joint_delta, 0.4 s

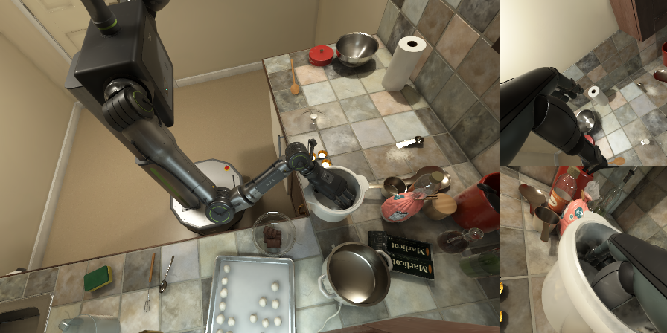R joints 21 32 103 3 -90 44, 675 -499 113, 10 -7 -99, 78 -62 12, 103, tips 11 1 150, 25 122 149, 4 123 150, -15 126 144, -33 122 123. L joints 124 9 30 14 -113 24, 711 -24 804, 0 0 -100, -100 0 0, 114, tips 18 13 147, 25 -124 148, 5 -124 149, -15 -125 145, -33 -123 122. Torso joints 897. Camera 421 -823 992, -3 50 -86, 98 -16 -13

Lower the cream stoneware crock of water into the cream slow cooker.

R561606542606400518511t511454480i500503499m499533488r497508497l493514490 L497500509500495502500
